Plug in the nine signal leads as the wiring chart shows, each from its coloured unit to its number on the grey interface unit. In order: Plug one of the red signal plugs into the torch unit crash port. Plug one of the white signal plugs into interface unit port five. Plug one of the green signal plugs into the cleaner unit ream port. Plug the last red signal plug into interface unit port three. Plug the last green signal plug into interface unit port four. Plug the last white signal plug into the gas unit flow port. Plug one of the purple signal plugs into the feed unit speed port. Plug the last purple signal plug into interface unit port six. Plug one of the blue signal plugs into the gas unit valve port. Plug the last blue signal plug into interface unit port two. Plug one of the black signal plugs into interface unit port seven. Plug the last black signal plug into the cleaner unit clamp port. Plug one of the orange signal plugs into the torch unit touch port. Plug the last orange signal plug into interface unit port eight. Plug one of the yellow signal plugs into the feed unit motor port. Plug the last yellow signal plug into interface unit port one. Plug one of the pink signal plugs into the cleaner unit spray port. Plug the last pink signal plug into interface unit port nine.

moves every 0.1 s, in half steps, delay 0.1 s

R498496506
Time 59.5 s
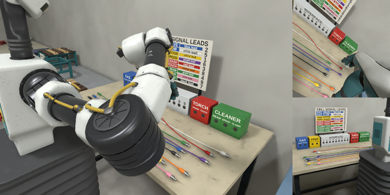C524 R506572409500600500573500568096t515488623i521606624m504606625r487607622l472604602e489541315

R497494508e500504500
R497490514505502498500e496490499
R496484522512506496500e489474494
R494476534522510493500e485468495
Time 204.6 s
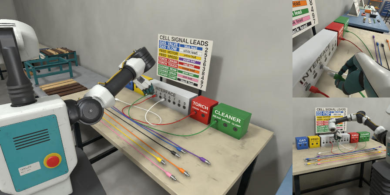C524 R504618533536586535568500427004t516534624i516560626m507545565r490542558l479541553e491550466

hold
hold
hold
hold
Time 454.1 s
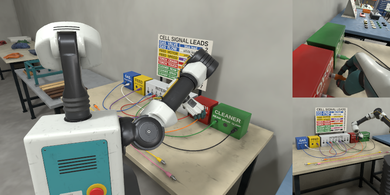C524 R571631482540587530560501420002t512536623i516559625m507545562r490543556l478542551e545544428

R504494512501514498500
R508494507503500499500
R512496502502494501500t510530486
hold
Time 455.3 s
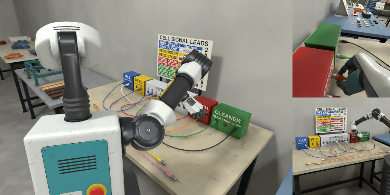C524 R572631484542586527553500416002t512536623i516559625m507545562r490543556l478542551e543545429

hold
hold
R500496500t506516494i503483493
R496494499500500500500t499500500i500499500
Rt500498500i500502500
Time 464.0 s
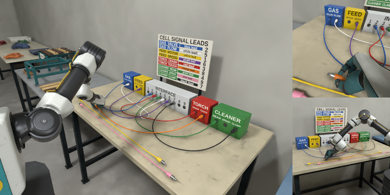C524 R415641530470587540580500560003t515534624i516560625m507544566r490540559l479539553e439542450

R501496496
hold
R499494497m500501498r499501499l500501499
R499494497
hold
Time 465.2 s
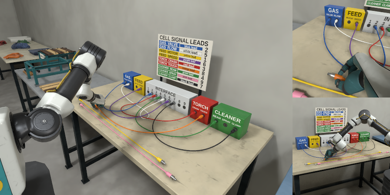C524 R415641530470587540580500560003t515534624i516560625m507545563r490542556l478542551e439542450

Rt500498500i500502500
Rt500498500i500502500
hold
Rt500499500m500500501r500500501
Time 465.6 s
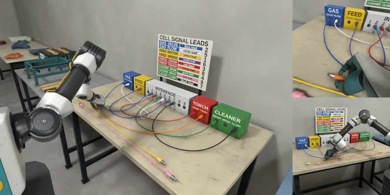C524 R415641530470587540580500560007t516532624i516562625m507545563r490542556l478542551e439542450

Rt500498500i500501500m500501504r500498503l500499501
R501500498i499501500m500498507r500498506l501498505
R501502498i499501500m500499504r500499505l500498504
Rm500499506r500500503l501499506
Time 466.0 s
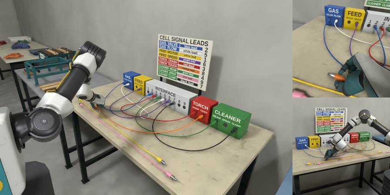C524 R416641530470587540580500560009t515530624i515563625m507544568r490540560l478540553e439542450

Rt499499500i500501500m500500505r500500502
Rr500500502l501500504
Rr500500502l500500502
Rt499503501i500496501m499500502r500500503
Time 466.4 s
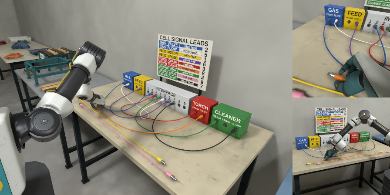C524 R416641530470586540580500560009t516530624i515564625m507544573r490540564l479539559e439542450

Ri500496500
Rt499504500i500495500
Rt500506500i501493500
Rt499507499i500496500
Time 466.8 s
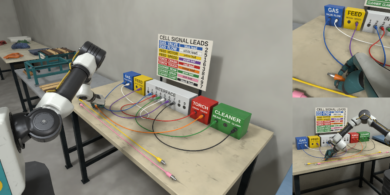C524 R415641530469586540580500560005t516532625i515560626m506543575r490540566l479539559e439542450

Rt500510497i501492497m500500499r500500499
Rt501518493i503484492m500500497r500500497l500500498
Rt502525489i505476488l501500497
Ri504478490m500500497r500500497
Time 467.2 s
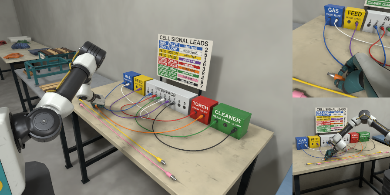C524 R415641530469586540580500560002t516534624i516558625m506544573r490540564l479540557e439542450

Rm500500497r500500497l501501498
Ri504478490m500500497r500500497l500500498
R499496497i501477490m500500497r500500497l500500498
Rt502523491m501500497r500500497l500500498
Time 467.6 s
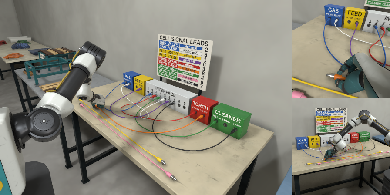C524 R415641530470587540580500560002t516535624i516559625m506544569r490540560l479540555e439542450

R499494496
Rt501517495i503483494m500500497r500501497l500501498
R499494496t501510497i502489496m500500497l500501498
R499494497t501511497m500500497
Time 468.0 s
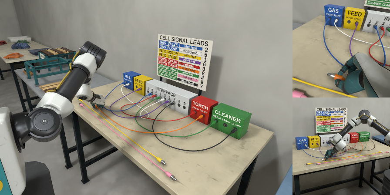C524 R415641529470587540580500560003t515534624i516559625m507544566r490541557l478541552e439542450

Rm500500497r499501499l500501499
Rm500501498l500501499
hold
Ri502490497r500502499
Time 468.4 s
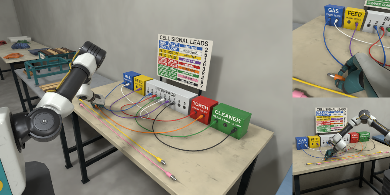C524 R415641530470587540580500560004t515534625i516559625m507545563r490541556l478542551e439542450

R499494497
R499486497
R499476497
R499458496
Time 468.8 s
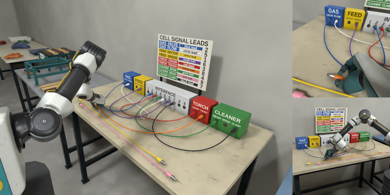C524 R415639530470587540580500560003t515534625i517559626m507545563r490543556l478542551e440541449

R504444495500502500500
R526442488500518500500
R552452479500536500500
R574466472500550500500t502512496i501488496
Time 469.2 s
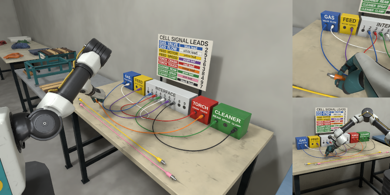C524 R421629528475587543587500550003t515534625i517559626m507545563r490543556l478542551e448538444

R587476470500558500500t503515495i502485494
R596482469500566500500t503517494i502483493
R600484470500568500500t503519493i503481492
R600484470500568500500t503522491i503479491
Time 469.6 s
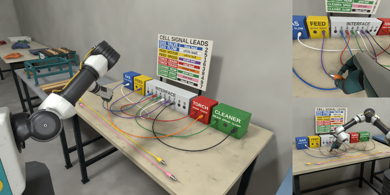C524 R440625522494586550600501510003t516534624i516558625m507545563r490543556l478542551e456541442

R600482470500568500500t503524490i504477490
R600482470501566498500
R595484473499564497500
R578488477498554499500t502523491
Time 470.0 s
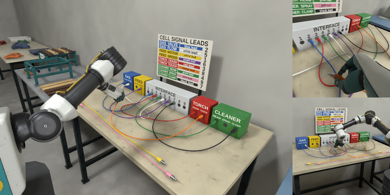C524 R461623517517587547594501465002t517535624i517559625m507545563r490543556l478542551e462547441

R557488483501540498500
R532492488501522498500t501520493i502480492
Rt501513496i501487495
Rt501510497i501489496
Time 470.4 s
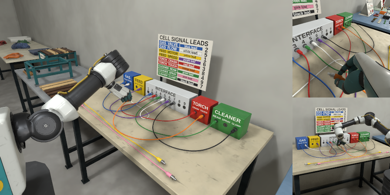C524 R469622514525587543585501448003t516535624i516559625m507545563r490543556l478542551e463549441

hold
hold
hold
hold
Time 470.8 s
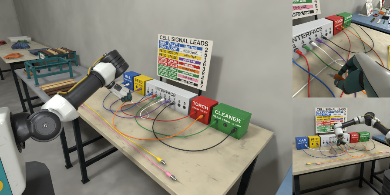C524 R469622514526587543585500448003t517534625i516559625m507545563r490543556l478542551e462548441

hold
B500499499
B499492493
R501496496 B498482483
B496472473
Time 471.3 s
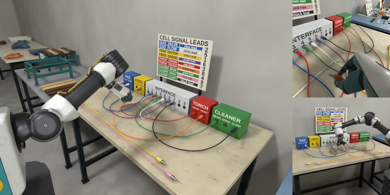C524 R472621514527586543585500447003t517534625i516559625m507545563r490543556l478542551e468549441

B495464466
B494460463
B494461464
B495466468
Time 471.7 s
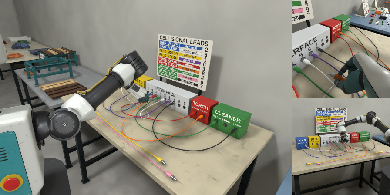C524 R504622511530587540579501439003t517534625i516559625m507545563r490543556l478542551e492549438

B496474476
B498486486
hold
hold
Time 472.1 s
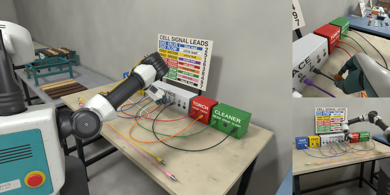C524 R522622507532587538575501434003t517534625i516559625m507545563r490543556l478542551e502548436

hold
hold
Rt500511497
hold
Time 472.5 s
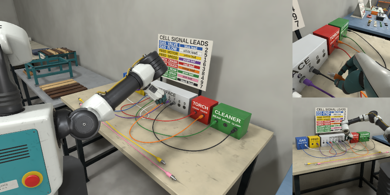C524 R521622507533587538575500434003t517534625i516559625m507545563r490543556l478542551e502549436

hold
hold
R527496489500508500500
R557500483500516500500
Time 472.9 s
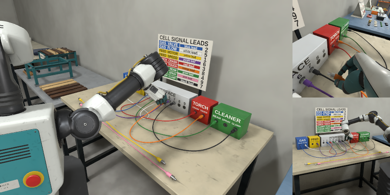C524 R521622507533587538575500434004t516534625i516559625m507545563r490543556l478542551e503549436

R569520493500514500500
R559538508501508498500
R542540519
R529528521t500514495i502487495
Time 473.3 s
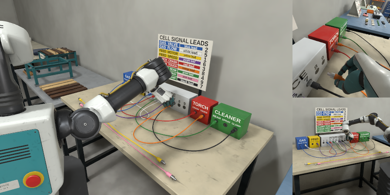C524 R534627507536587535569500428004t516534625i516559625m507545563r490543556l478542551e504555438

R514512514t501517494i503485494
Rt501519493i503483493
Rt501512497i502489497
Rt500511497
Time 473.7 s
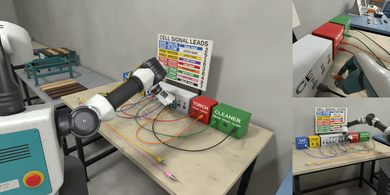C524 R537631510536586535569500428003t516534624i516559625m507545563r490543556l478542551e502555440

R499496496
hold
hold
R500496494
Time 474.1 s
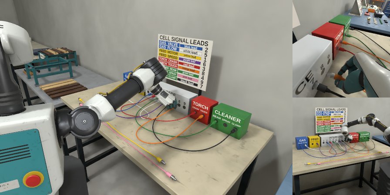C524 R537631510536586535569500428003t516534625i516559626m507545563r490543556l478542551e502555440

hold
hold
hold
R506498502499502502500
